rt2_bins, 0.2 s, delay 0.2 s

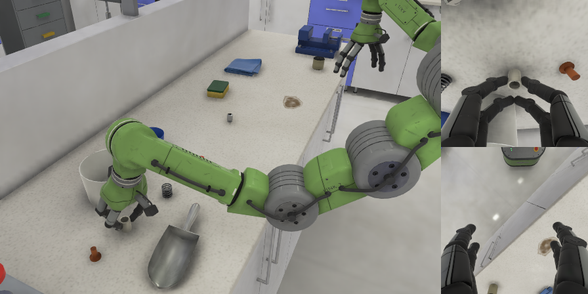R 666 -104 175, 0 0 -100, 0 100 0, 126, tips 18 -74 147, 18 74 147, -18 74 147, -18 -74 147. L 380 715 33, 30 18 -94, -50 87 0, 18, tips 18 17 146, 18 -18 146, -18 -7 142, -18 7 142. Camera -265 704 630, 78 -28 -56, -33 -94 1

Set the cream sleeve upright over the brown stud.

0 128 128 128 128 128 128 0 128 128 128 128 128 128 128 128 128 128 128 128 128 128 132 128 128 128 247 128 132 130 128 123 130 128 124 129 128 132 129
